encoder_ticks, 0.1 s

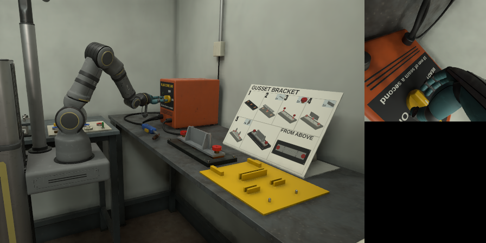R joints 13 20 45 124 5 -49 -108, 554 230 156, 98 -19 0, 19 98 0, 34, tips 13 16 104, 18 63 105, 4 62 106. Torso joints 470. Base. Camera -32 -1067 336, 46 86 -21, 88 -47 1
2199,2280,2565,3455,2106,1486,820,34,13,16,104,18,63,105,4,62,106,470,0,0,2048

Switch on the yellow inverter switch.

2199,2280,2565,3455,2106,1486,820,25,13,21,104,18,58,105,4,56,106,470,0,0,2048
